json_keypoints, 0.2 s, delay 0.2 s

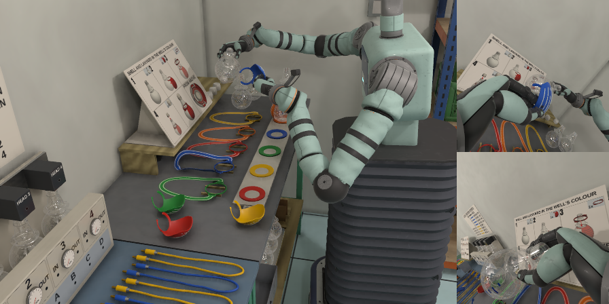R 559 -196 1133, -5 95 -30, 100 6 4, 30, tips 12 18 104, 20 61 105, 5 59 105. L 410 -23 1112, 1 -100 -6, -100 -1 -9, 0, tips 13 -34 104, 20 -44 105, 5 -42 105. Base. Camera 270 1400 1596, 17 -87 -47, -98 -17 -5
{"right": {"points": [564.6, -310.1, 1168.5, 534.2, -197.2, 1131.9, 583.6, -194.1, 1134.1], "thumb": [11.8, 17.6, 104.1], "index": [19.7, 60.5, 105.3], "middle": [4.6, 58.9, 105.0]}, "left": {"points": [408.5, 96.4, 1119.3, 400.3, -23.5, 1111.1, 420.2, -23.3, 1112.9], "thumb": [13.2, -34.4, 103.8], "index": [20.0, -44.0, 104.9], "middle": [4.5, -41.8, 104.6]}, "base": [0.0, 0.0, 0.000]}

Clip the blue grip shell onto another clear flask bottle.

{"right": {"points": [567.7, -274.4, 1166.3, 549.0, -156.1, 1147.2, 583.7, -155.7, 1147.4], "thumb": [13.8, 35.1, 99.6], "index": [18.7, 49.5, 102.3], "middle": [5.6, 49.9, 101.5]}, "left": {"points": [433.4, 48.6, 1125.6, 415.0, -69.6, 1139.1, 435.0, -71.0, 1139.3], "thumb": [14.7, -56.4, 93.1], "index": [17.3, -33.6, 99.9], "middle": [4.0, -31.3, 97.7]}}
